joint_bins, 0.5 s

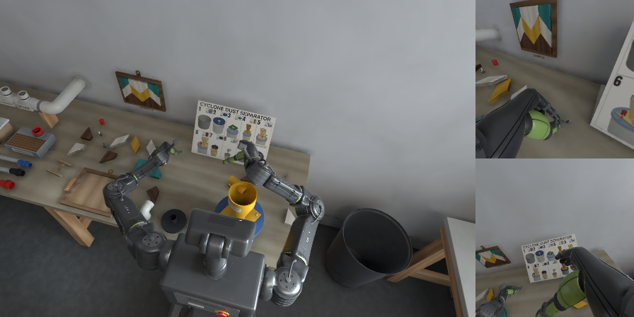R joints 84 14 -47 115 44 -101 114, 474 55 417, 27 72 -64, 94 -35 0, 96, tips 15 -12 123, 21 106 124, 3 107 126, -13 107 121, -28 104 102. L joints 69 53 -86 68 43 -34 103, 671 410 47, 44 -37 -82, -64 -77 0, 0, tips 13 -41 124, 17 -53 125, 6 -45 63, -10 -42 56, -22 -42 51. Torso joints 402. Base. Camera -229 -60 1314, 60 8 -80, 23 -97 7

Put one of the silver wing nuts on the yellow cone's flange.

127 128 128 129 128 128 128 255 128 128 128 128 128 128 128 128 128 128 128 128 128 128 128 132 128 123 129 129 129 130 0 128 131 130 128 125 130 128 128 128 128 127 127 128 128 128 129 128 128 128
